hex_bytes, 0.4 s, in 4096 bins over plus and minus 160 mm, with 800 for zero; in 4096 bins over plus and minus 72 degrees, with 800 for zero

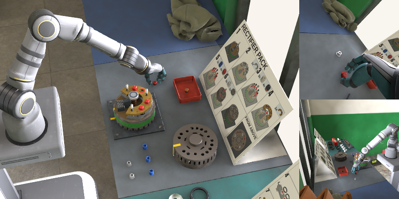R -6 1258 1160, 0 100 0, 90 0 43, 24, tips 13 21 105, 20 57 106, 5 57 106. Base. Camera 1279, -2 76 65, 100 2 0

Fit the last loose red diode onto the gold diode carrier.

808803814800800800BCE80080080080080F8078007FC800800800800
